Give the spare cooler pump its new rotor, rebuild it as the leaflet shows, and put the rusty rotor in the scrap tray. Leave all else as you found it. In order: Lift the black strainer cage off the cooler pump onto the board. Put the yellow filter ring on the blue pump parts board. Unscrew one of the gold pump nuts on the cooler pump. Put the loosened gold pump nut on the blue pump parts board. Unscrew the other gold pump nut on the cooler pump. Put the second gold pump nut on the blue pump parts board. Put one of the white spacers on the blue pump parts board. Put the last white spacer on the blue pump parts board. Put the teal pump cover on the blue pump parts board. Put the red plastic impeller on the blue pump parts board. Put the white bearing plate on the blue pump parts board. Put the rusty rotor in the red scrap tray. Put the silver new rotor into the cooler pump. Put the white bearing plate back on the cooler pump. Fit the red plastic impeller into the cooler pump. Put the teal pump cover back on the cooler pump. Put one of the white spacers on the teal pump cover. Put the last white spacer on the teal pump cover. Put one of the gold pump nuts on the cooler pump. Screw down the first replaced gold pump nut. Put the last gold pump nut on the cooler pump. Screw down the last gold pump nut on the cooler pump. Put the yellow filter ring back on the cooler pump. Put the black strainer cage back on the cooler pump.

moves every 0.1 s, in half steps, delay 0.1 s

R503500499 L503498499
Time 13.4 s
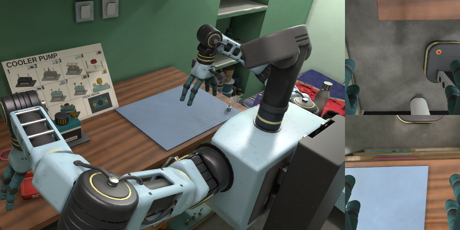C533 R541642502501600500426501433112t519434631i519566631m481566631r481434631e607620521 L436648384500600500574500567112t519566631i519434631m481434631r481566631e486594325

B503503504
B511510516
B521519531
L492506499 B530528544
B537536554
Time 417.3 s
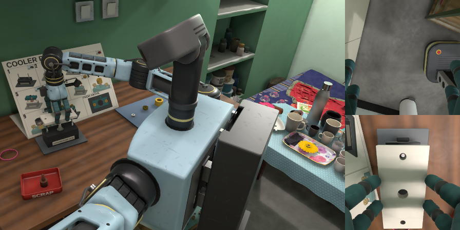C533 R414672495500600501560501420053t518466631i519535631m481535631r481466631e489628504 L401648327500600500544500590112t519566631i519434631m481434631r481566631e470593291

R502506501
R502506501
R502508501
R504510501
R504510501
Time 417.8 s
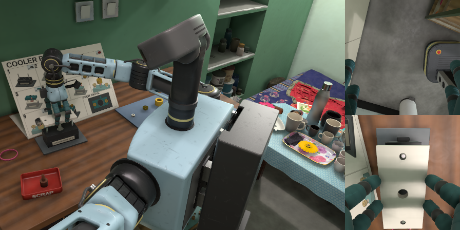C533 R414674495500600501561501420053t518466631i519535631m481535631r481466631e489628504 L401648327500600500544500590112t519566631i519434631m481434631r481566631e470593291

R504510501
R502512501
R502512501
R502512501
R502512501
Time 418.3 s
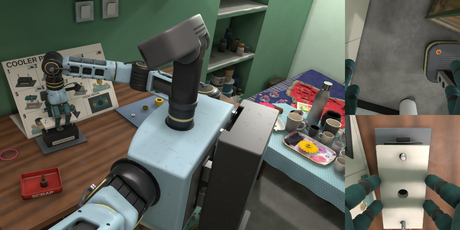C533 R414677495500600501561501420053t518466631i519535631m481535631r481466631e489630504 L401648327500600500544500590112t519566631i519434631m481434631r481566631e470593291

R502514501
R504514501
R504512501
R504512501
R502510501
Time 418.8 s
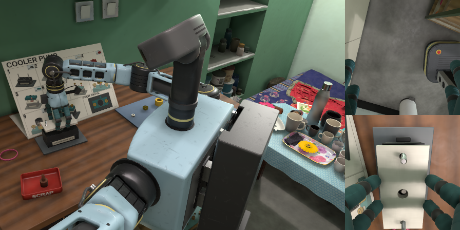C533 R414680495500600501561501420053t518466631i519535631m481535631r481466631e490631504 L401648327500600500544500590112t519566631i519434631m481434631r481566631e470593291

R502510501
R504510501
R504508501
R504508501
R504508501
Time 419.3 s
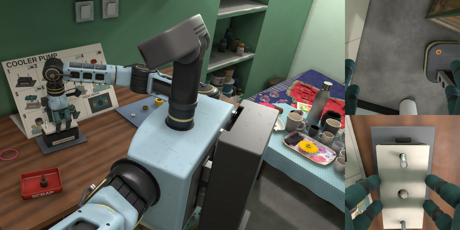C533 R414682495500600501561501420053t518466631i519535631m481535631r481466631e490632504 L401648327500600500544500590112t519566631i519434631m481434631r481566631e470593291

R502498501
R502498501
hold
hold
hold
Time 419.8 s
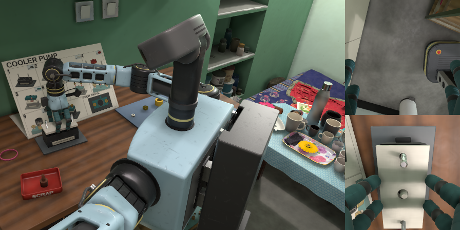C533 R414682495500600501560501420052t518466631i519535631m481535631r481466631e490632504 L401648327500600500544500590112t519566631i519434631m481434631r481566631e469593291

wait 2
R504498499
hold
R504500499
R502504501
R502506501
hold
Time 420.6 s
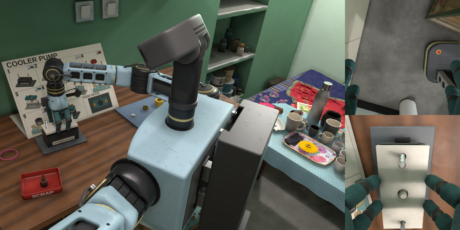C533 R414683495500600501560501420052t518466631i519535631m481535631r481466631e490632504 L401648327500600500544500590112t519566631i519434631m481434631r481566631e470593291

R504504501
R504504501
R504504501
R502504501
R502504501
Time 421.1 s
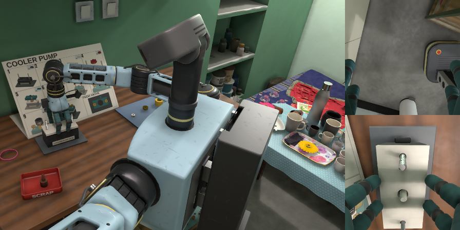C533 R414684495500600501560501420052t518466631i519535631m481535631r481466631e490633504 L401648327500600500544500590112t519566631i519434631m481434631r481566631e470593291

R502506501
R504506499
R504504499
R502498501
R502498501
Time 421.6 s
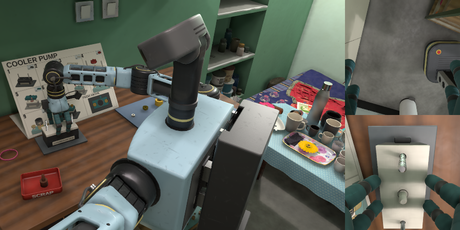C533 R414685495500600501560501420052t518466631i519535631m481535631r481466631e490633504 L401648327500600500544500590112t519566631i519434631m481434631r481566631e470593291

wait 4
Rt500509499i500484497m500486498r500514498
Rt500504499i500493499m500494499r500506499
Rt500499500i500501500m500501500r500499500
Rt500497500i500503500m500503500r500497500
Rt500496500i500505500m500505500r500496500
Rt500489500i500510500m500510500r500490500
Rt500491500i500508500m500508500
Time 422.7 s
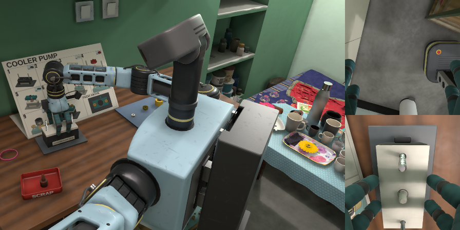C533 R414685495500600501560501420058t518463631i519538631m481538631r481463631e490633504 L401648327500600500544500590112t519566631i519434631m481434631r481566631e470593291

Ri500505500
Rm500502500r500497500
hold
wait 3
R504486501
R502468501
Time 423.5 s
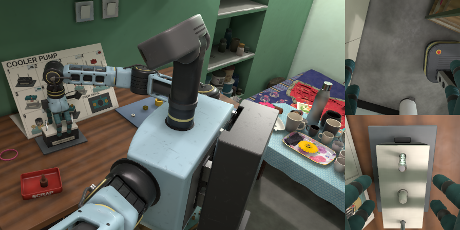C533 R414685495500600501560501420074t518455631i519545631m481545631r481455631e490633504 L401648327500600500544500590112t519566631i519434631m481434631r481566631e470593291

R502442501
R502422501
R503420499
R504432499
R504458501
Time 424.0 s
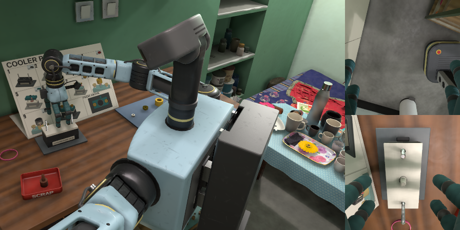C533 R414672495499600501560501420074t518455631i519545631m481545631r481455631e489628504 L401648327500600500544500590112t519566631i519434631m481434631r481566631e470593291

R504480501
hold
hold
hold
R523498512500502500500t500510500i500490500m500490500r500510500
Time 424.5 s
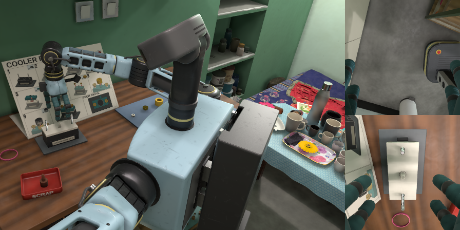C533 R414667495500600501560501420074t518455631i519545631m481545631r481455631e489625504 L401648327500600500544500590112t519566631i519434631m481434631r481566631e470593291

R546498527500504500500t500513500i500487500m500488500r500512500
R576496548500508500500t500513500i500488500m500488500r500512500
R601496563498510499500t500501500i500498500m500498500r500502500
R623496578498514499500t500505499i500492499m500492499r500508499
R638498585498516499500t500501500i500498500m500498500r500502500
